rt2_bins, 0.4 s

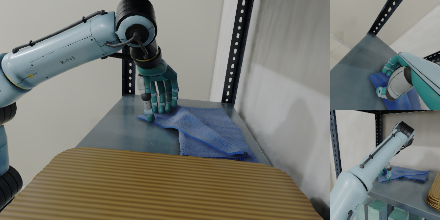R 689 108 1320, 14 -2 -99, 14 99 0, 48, tips 18 22 148, 25 88 149, 5 89 149, -15 89 145, -33 92 130. Camera 754 -474 1542, -6 94 -34, 99 8 7

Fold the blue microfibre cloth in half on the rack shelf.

0 129 128 128 128 128 128 164 128 132 128 128 123 128 128 124 128 128 124 128 128 124 128
